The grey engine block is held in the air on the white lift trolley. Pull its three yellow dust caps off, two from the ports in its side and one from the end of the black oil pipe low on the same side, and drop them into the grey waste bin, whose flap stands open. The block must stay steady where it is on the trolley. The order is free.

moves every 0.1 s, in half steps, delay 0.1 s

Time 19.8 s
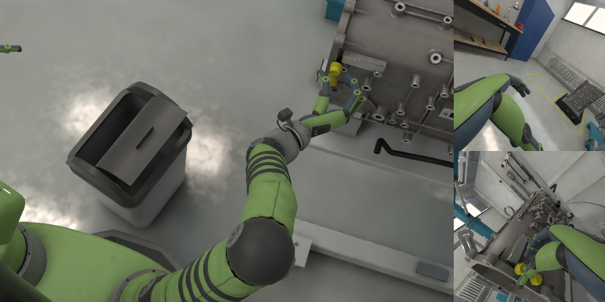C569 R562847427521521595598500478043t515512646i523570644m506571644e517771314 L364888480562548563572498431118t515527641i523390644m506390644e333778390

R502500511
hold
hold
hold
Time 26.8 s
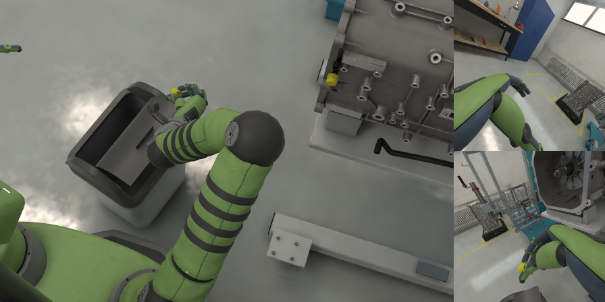C569 R472908446467568565589498546018t515522647i524555644m505555644e515796371 L364889480562548563572498431118t515527641i523390644m506390644e333778390

R400592524498498501500
R400594519
R400594517499498498500
R398594513497496499500e424602573
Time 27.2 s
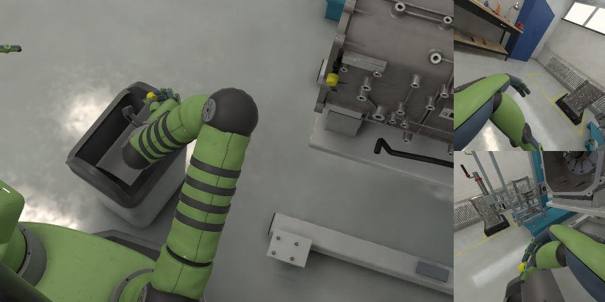C569 R455924450466569564588499547018t515522647i524555644m505555644e504811389 L364889480562548563572498431118t515527641i523390644m506390644e333778390

R399592511
R401588507497496499500
R407582502
R421570500
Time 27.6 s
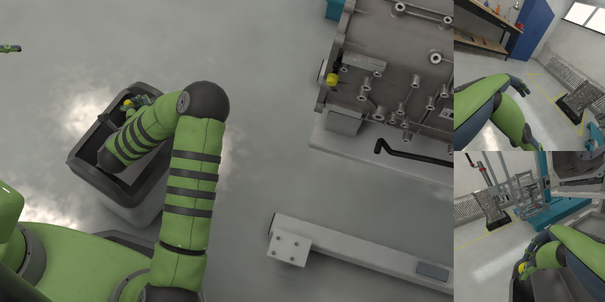C569 R438940452465570563587499549018t515522647i524555644m505555644e491828401 L364889480562548563572498431118t515527641i523390644m506390644e333778390

R434558499498498501500
R450544500t502523499m501489495
R461532500
R476518500500498500500
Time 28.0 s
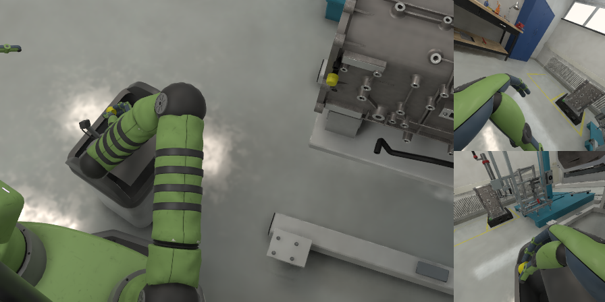C569 R426951453465570562587500550018t515522647i524555644m505555644e480839405 L364889480562548563572498431118t515527641i523390644m506390644e333778390

R489508498
hold
hold
hold
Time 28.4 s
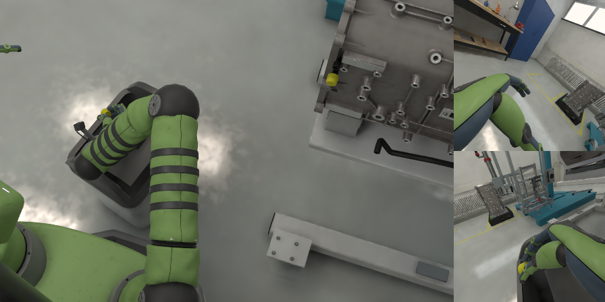C569 R423954453464571561586500550018t515522647i524555644m506555645e477842406 L364889480562547563572498431118t515527641i523390644m506390644e333778390

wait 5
Rt501512500i498491496m500494497
Rt499500500i500499500m500499500
Rt500499500i500501500m500501500
Rt500499500i500501500m500502500
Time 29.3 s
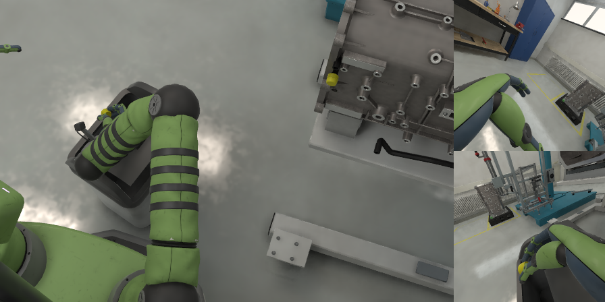C569 R423954453464571561586500550020t514521647i524556644m506556645e477842406 L364889480562547563572498431118t515527641i523390644m506390644e333778390

Rt500499500i499502499m500502499
Rt500498500i499502499m500502499
Rt501494500i500509499m500509499
Rt501494500i500508500
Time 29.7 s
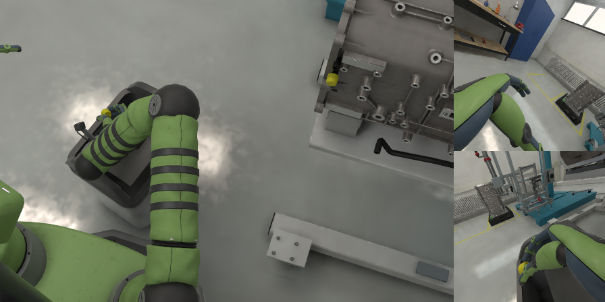C569 R423954453464571561586500550025t514518647i524558644m506558644e477842406 L364889480562547563572498431118t515527641i523390644m506390644e333778390

Rt500497500i500505500m500505500
Rt500501500i499500500
Rt500504500m500499500
hold
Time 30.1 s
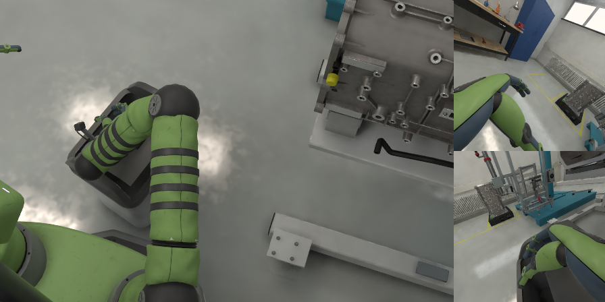C569 R423954453464571561586500550038t515513647i524566644m506566644e477842406 L364889480562547563572498431118t515527641i523390644m506390644e333778390

hold
hold
hold
hold
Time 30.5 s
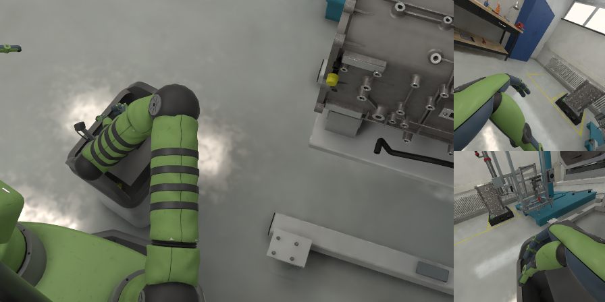C569 R423954453464571561586500550034t515517647i523565644m506565644e477842406 L364889480562547563572498431118t515527641i523390644m506390644e333778390

hold
hold
hold
hold
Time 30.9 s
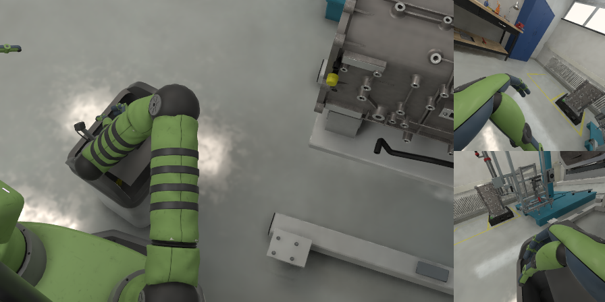C569 R423954453464571561586500550033t515517647i523565644m506565644e477842406 L364889480562547563572498431118t515527641i523390644m506390644e333778390

hold
hold
hold
hold
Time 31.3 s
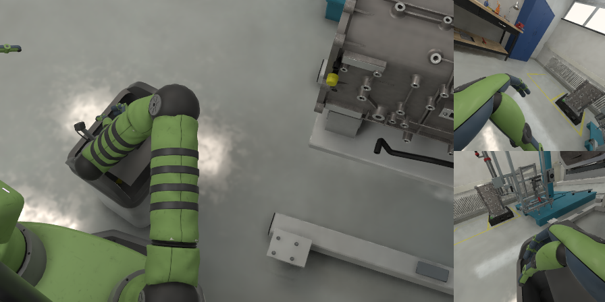C569 R423954453464571561586500550033t515517647i523565644m506565644e477842406 L364889480562547563572498431118t515527641i523390644m506390644e333778390

hold
R513486498t500497499i500504500m500503499
R528474498t500494499i500506500m500505499
R554452497502502499500m500505500
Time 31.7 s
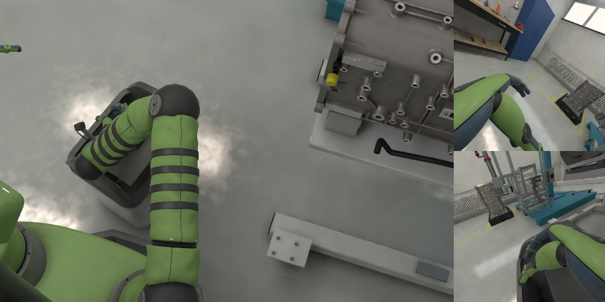C569 R423953453464571561586500550035t515516647i523566644m506566644e477842406 L364889480562547563572498431118t515527641i523390644m506390644e333778390

R573438497503504501500i500502500
R591420492t500498500
R601412489503504501500e593414459
R608406485
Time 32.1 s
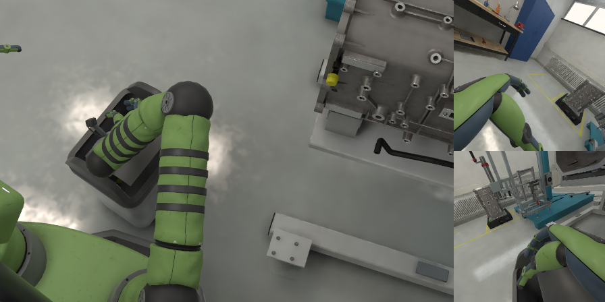C569 R433944452465570563587499549044t515512646i523571644m506571644e486832403 L364889480562547563572498431118t515527641i523390644m506390644e333778390

R611406483503504501500
R612408477
R613410474503504501500
R614412469
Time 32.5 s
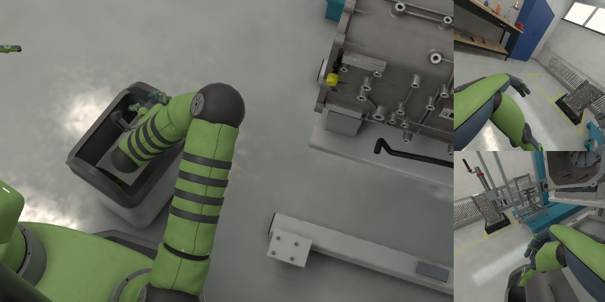C569 R452929450466569564588499547045t515511646i523571644m506571644e502817393 L364889480562547563572498431118t515527641i523390644m506390644e333778390

R614412469503502501500
R613412464
R614414462
R613414457
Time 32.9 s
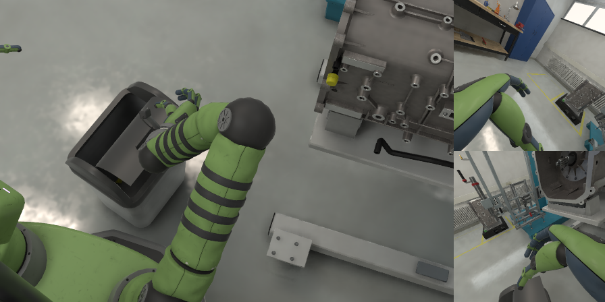C569 R471914445467568565589499546045t515511646i523571644m506571644e515801377 L364889480562547563572498430118t515527641i523390644m506390644e333778390

R613416457502502499500
R613416457
R615416459
R615414459
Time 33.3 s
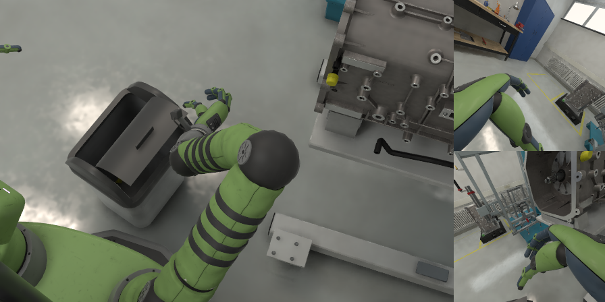C569 R490900438468568566589498546045t515511646i523571644m506571644e522786354 L364889480562547563572498430118t515527641i523390644m506390644e333778390

R615414459501502502500
R615416459503504501500
R616418458506506501500
R615420456510512500500
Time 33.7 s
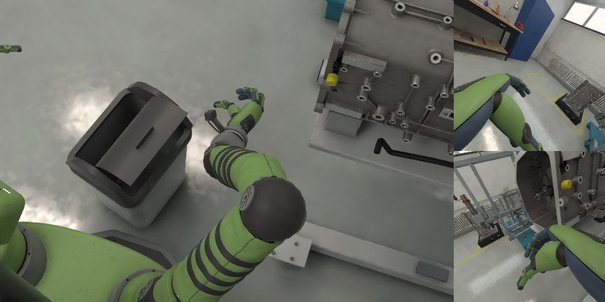C569 R509886432468567567589498545045t515511646i523571644m506571644e522776329 L364888480562547563572498430118t515527641i523390644m506390644e333778390

R615422456514518503500
R612428458521526503500
R607436462527532504500
R595446465529536504500
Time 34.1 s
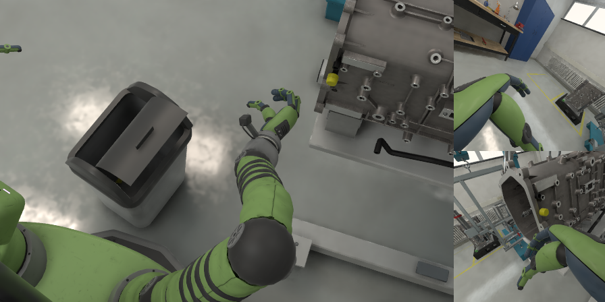C569 R528873425474562574593496536045t515511646i523571644m506571644e517771312 L364888480562547563572498430118t515527641i523390644m506390644e333778391

R584456470532538505500
R573464475532540505500
R563470479532540505500
R555476482532540505500
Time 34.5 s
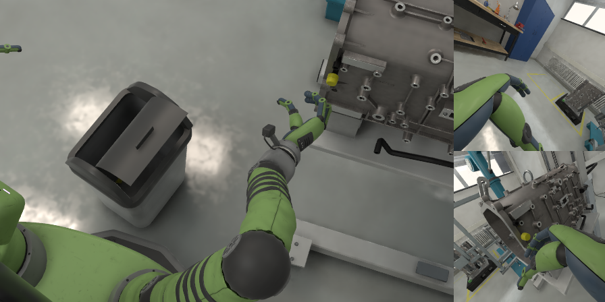C569 R544864421489547588599494515045t515511646i523571644m506571644e515770308 L364888480562548563572498431118t515527641i523390644m506390644e333778391

R549480484532538505500
R544484487529536504500
R537486490527532504500
R527490494519526504500
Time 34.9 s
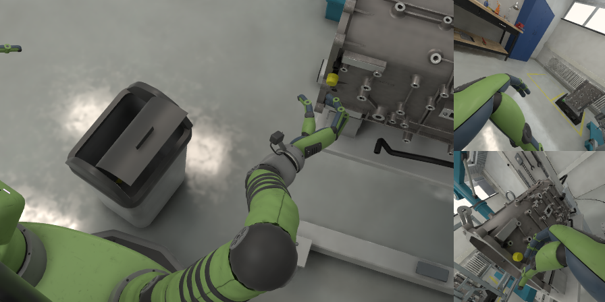C569 R554860419508530595600497492045t515511646i523571644m506571644e518771312 L364889480562548563572498431118t515527641i523390644m506390644e333778391

R518494495516518502500
R511496498508510502500
hold
R502498499
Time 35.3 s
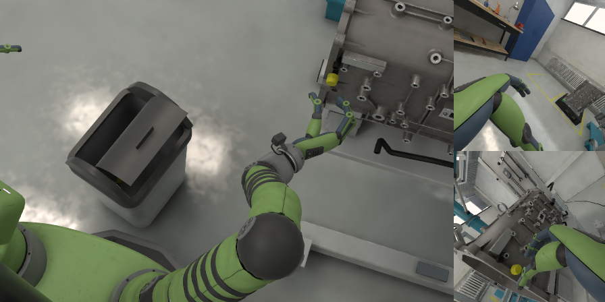C569 R559858418520521596598500480045t515511646i523571644m506571644e521773316 L364888480562548563572498431118t515527641i523390644m506390644e333778391

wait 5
R498500497
hold
hold
hold
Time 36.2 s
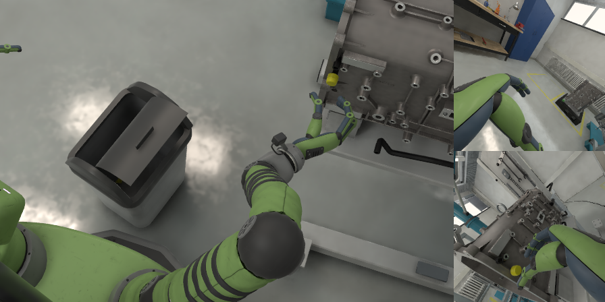C569 R559858418520521596598500480045t515511646i523571644m506571644e521773316 L364888480562548563572498431118t515527641i523390644m506390644e333778391

R504500509
R507502522
R512504535
R514506542
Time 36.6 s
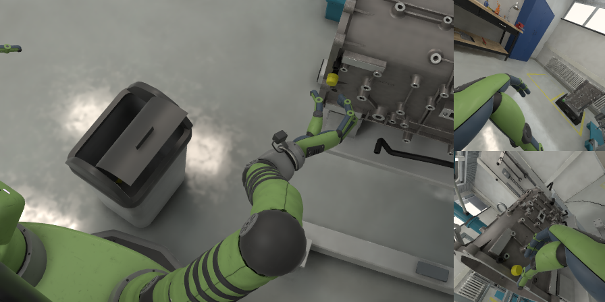C569 R560859420520521596598500480045t515511646i523571644m506571644e522773317 L364888480562548563572498431118t515527641i523390644m506390644e333778391

R512504540
R511504534
R509502528
R507502522
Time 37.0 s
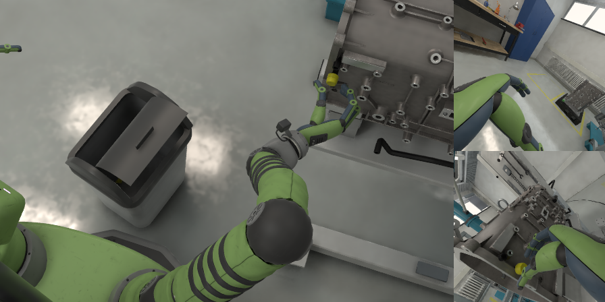C569 R562860427520521596598500480045t515511646i523571644m506571644e525776322 L364888480562548563572498431118t515527641i523390644m506390644e333778391

R504500517
hold
hold
hold
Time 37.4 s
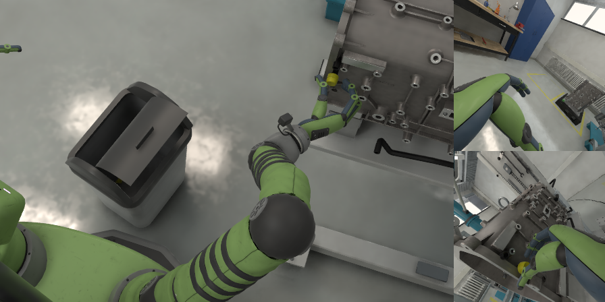C569 R563860430520521596598500480045t515511646i523571644m506571644e526777325 L364888480562548563572498431118t515527641i523390644m506390644e333778390

hold
Rt500505500i500495500m500495500
hold
Rt500505500i500495500m500495500
Rt500505500i500495500m500495500
Rt500505500i500495500m500495500
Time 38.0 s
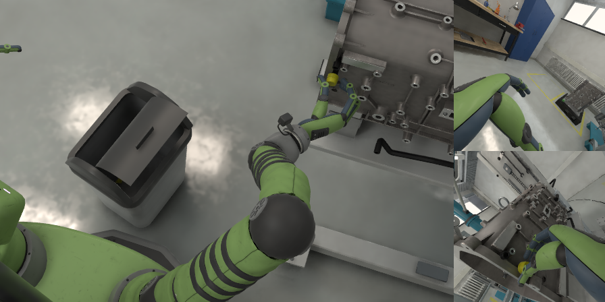C569 R563860430520521596598500480034t515516647i523565644m506566644e526777325 L364888480562548563572498431118t515527641i523390644m506390644e333778390

Rt500499500i500495500m500495500
Rt500499500i500495500m500495500
Ri500495500m500495500
Ri500501500m500495500
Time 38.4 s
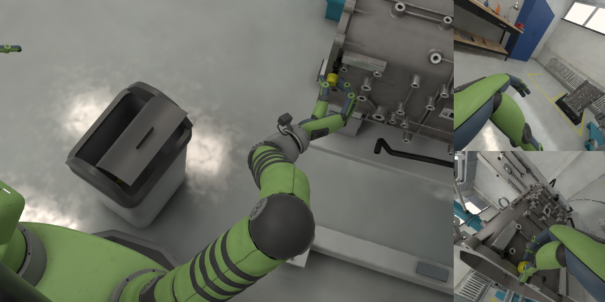C569 R563860430520521596598500480027t515517647i523559644m506559644e526777325 L364888480562548563572498431118t515527641i523390644m506390644e333778390

Rm500495500
Ri500499500m499500500
Rt500511501i499492498m500497498
Rt501520501i498487496m500495497
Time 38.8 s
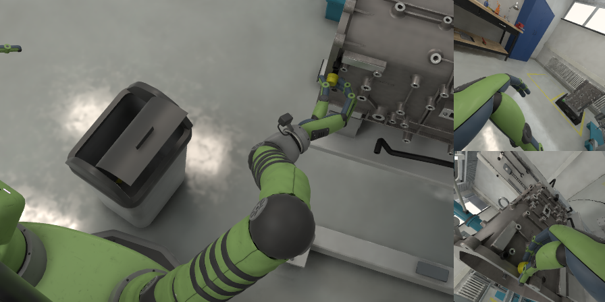C569 R563860430520521596598500479026t515517647i523560644m506555644e526777325 L364888480562548563572498431118t515527641i523390644m506390644e333778390

Rt501518500i498489496
Rt501519500i498488495m500494497
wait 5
R501498497
R498498494
R499498491
R495498486
R494498480t500521499i498487495m499492496
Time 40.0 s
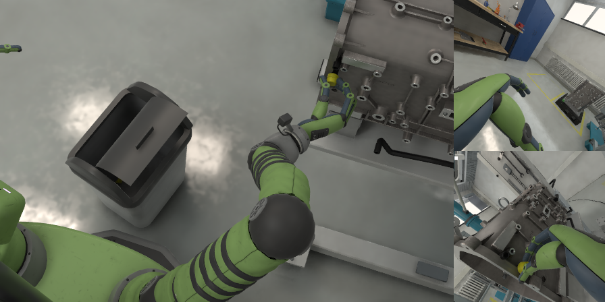C569 R562860430520521596598500479021t515521647i523557644m506556644e526777324 L364889480562548563572498431118t515527641i523390644m506390644e333778390

R491498472t501524499i498485494m499491496
R490498468t501517500i498488496m500493497
R489500462t502516500m500492496
R489498462
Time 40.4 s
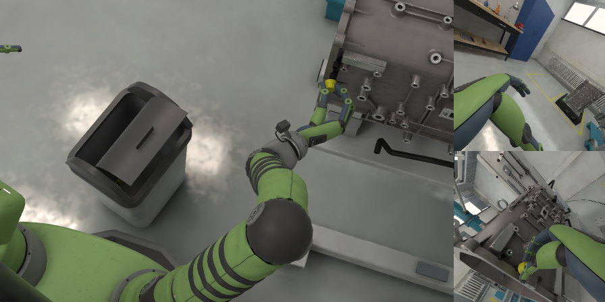C569 R561860425520521596598500479018t514523647i524556644m506556644e525776322 L364888480562548563572498431118t515527641i523390644m506390644e333778390

R489500466
R494498480
hold
hold
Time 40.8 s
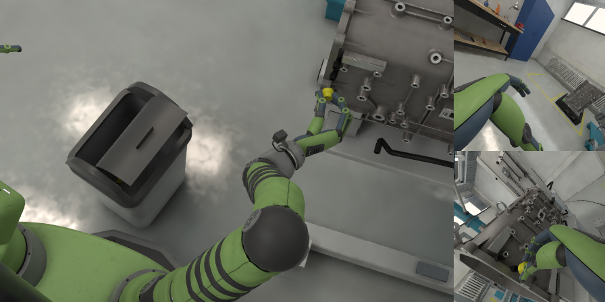C569 R560860420520521596598500480019t514523647i523556644m506556644e523774319 L364888480562548563572498431118t515527641i523390644m506390644e333778390

hold
R494500499497496499500
R489500498493492497500
R480502499486484497500
R473504499482478498500
R463506503476470497500
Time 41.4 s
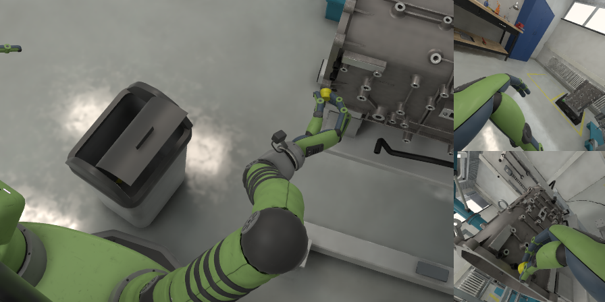C569 R558861421517524596599498483019t514523647i523556644m506556644e522774318 L364888480562548563572498431118t515527641i523390644m506390644e333778391

R456510506473466496500t503515500
R450512508471464496500
R443516509469462494500
R439520513469462494500
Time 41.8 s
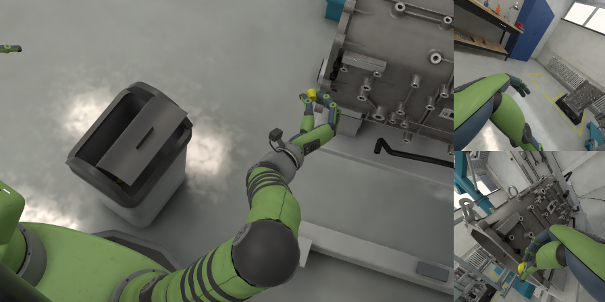C569 R550863421500537593600496501019t515523647i523557644m506556644e518771312 L364888480562548563572498431118t515527641i523390644m506390644e333778391

R431524515469462494500
R421532519471462496500
R412540523471464496500
R401552528473466496500
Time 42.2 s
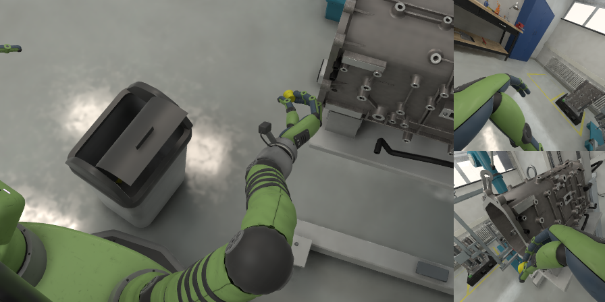C569 R538868424483553583597494524019t515523647i523557644m506556644e516770310 L364888480562548563572498431118t515527641i523390644m506390644e333778391

R393558531476470497500
R387566533482476498500
R388570535487484499500e532528590
R390574533e533538610
